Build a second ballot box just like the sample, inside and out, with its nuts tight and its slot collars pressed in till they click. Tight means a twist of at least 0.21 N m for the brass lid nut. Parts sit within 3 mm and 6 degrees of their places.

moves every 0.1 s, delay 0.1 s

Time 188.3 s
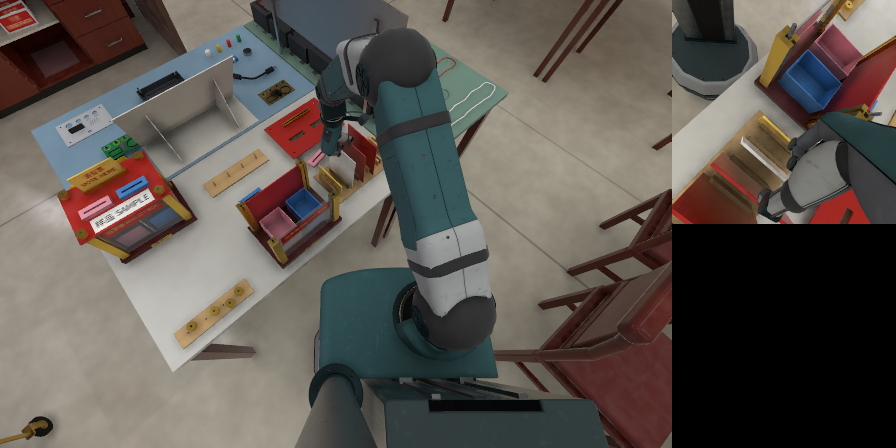C566 R505686398545580540440560447000t518524624i520539566m505540564e518566334 E500566

R500519500
R500522501
R501522501
R503520502
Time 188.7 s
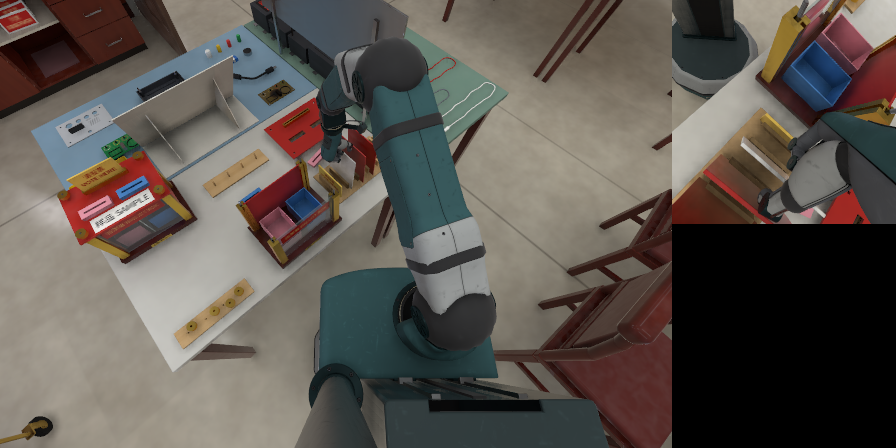C566 R505695398545580540440560447000t518524624i520539566m505540564e517572337 E500566

R503516503
R503512502
R501507501
hold
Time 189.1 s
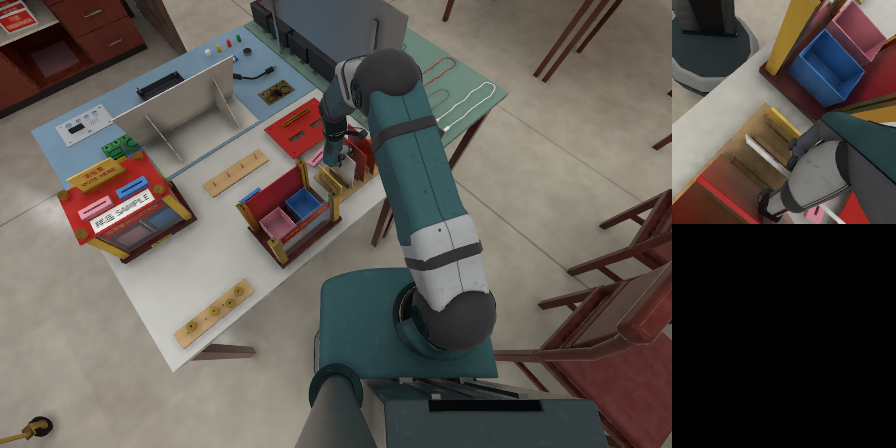C566 R506700399545580540440560447000t518524624i520539566m505540564e517576339 E500566

hold
hold
Rt498490500
Rt497500500
Rt499523497
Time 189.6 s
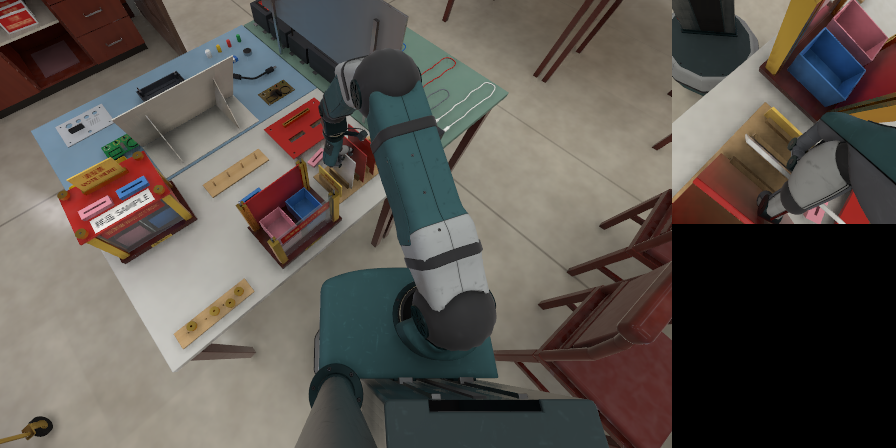C566 R506700399545580540440560447005t516519624i520539566m505540564e517576339 E500566

Rt500523497
Rt502523496
Rt503522493
Rt501522493
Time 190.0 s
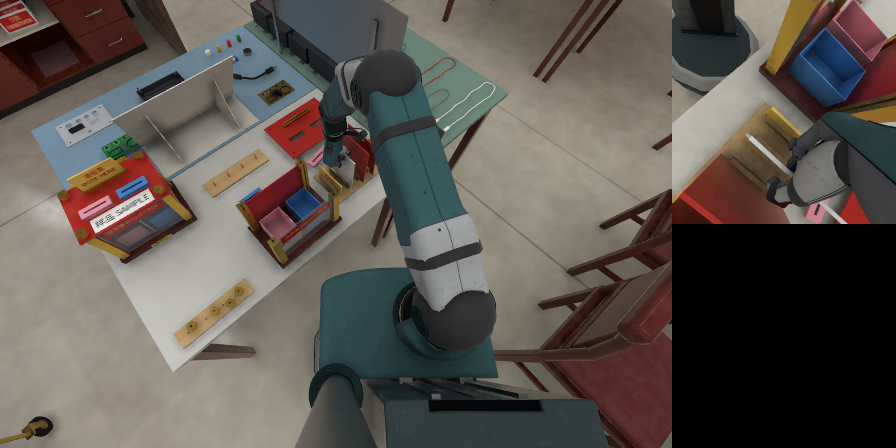C566 R506700399545580540440560447000t516541622i520539566m505541564e517576339 E500566

R501501500t501522492m500498500
hold
Rt500516494i500498500
Rt501515494
hold
R501500500
R501493500
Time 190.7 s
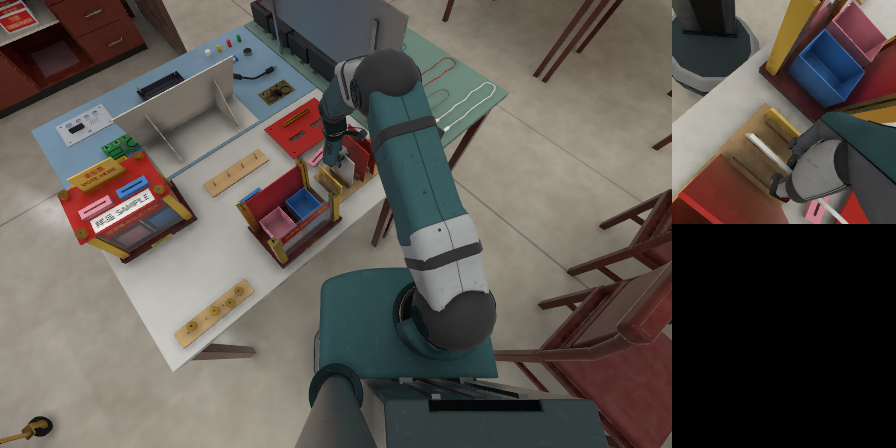C566 R506700399545580540441560446000t515544621i520540566m506542563e517576339 E500566

R501484501
R501474501
R501466500
R501458500
